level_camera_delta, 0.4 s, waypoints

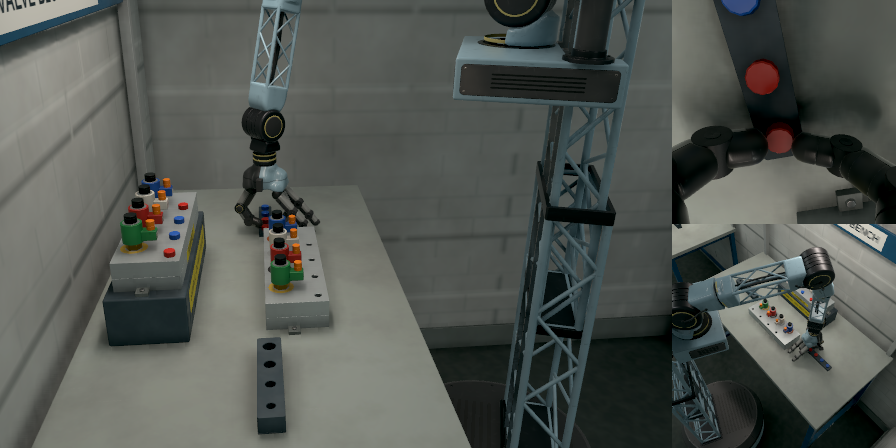R -176 663 1535, 0 100 0, 99 0 -15, 16, tips 0 -24 158, 30 125 157, 0 16 160, -30 123 159. Base. Camera 684, 0 39 92, 100 -1 0

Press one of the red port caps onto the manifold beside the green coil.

R500499500500500500484t500505498i500493506m500495498r500497503 B500500500
